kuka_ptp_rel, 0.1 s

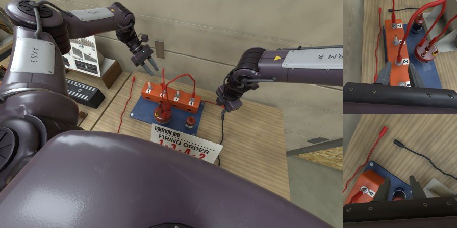R joints 116 17 -129 102 -56 11 40, 495 -82 1015, 12 -3 -99, -74 -67 -7, 42. L joints 102 47 -124 59 -66 60 8, 560 310 1052, -10 -64 -76, -99 15 0, 37. Torso joints 826. Base. Camera 118 27 1518, 44 18 -88, 38 -93 0

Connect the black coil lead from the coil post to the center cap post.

R: PTP_REL {A1 -0.37, A2 -0.25, A3 -0.88, A4 -0.18, A5 -0.24, A6 -2.24, A7 -3.23}
R: GRIP(39.5)
L: PTP_REL {A1 0.72, A2 0.47, A3 0.12, A4 0.50, A5 -0.57, A6 -0.16, A7 0.25}
L: GRIP(41.6)
SET_torso({t1 -0.9})
